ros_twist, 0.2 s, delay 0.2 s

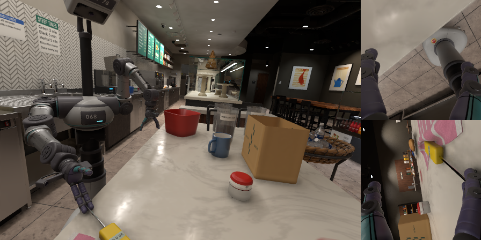R 640 -114 927, 96 25 -16, -15 -4 -99, 83, tips 0 -50 96, 8 50 97, -8 50 97. L 262 235 931, 0 0 -100, 0 -100 0, 83, tips 0 50 96, 8 -49 97, -8 -49 97. Camera 1007 -164 1176, -76 61 -22, 61 79 8

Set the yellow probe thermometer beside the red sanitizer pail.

right_twist: {linear: {x: -0.010, y: 0.060, z: -0.001}, angular: {x: 0.00, y: 0.00, z: 0.04}}
right_gripper: {position: 0.083}
right_thumb: {thumb_x: 0.000, thumb_y: 0.000, thumb_z: 0.000}
right_index: {index_x: 0.000, index_y: 0.000, index_z: 0.000}
right_middle: {middle_x: 0.000, middle_y: 0.000, middle_z: 0.000}
left_twist: {linear: {x: 0.000, y: 0.000, z: 0.000}, angular: {x: 0.00, y: 0.00, z: 0.00}}
left_gripper: {position: 0.083}
left_thumb: {thumb_x: 0.000, thumb_y: 0.000, thumb_z: 0.000}
left_index: {index_x: 0.000, index_y: 0.000, index_z: 0.000}
left_middle: {middle_x: 0.000, middle_y: 0.000, middle_z: 0.000}
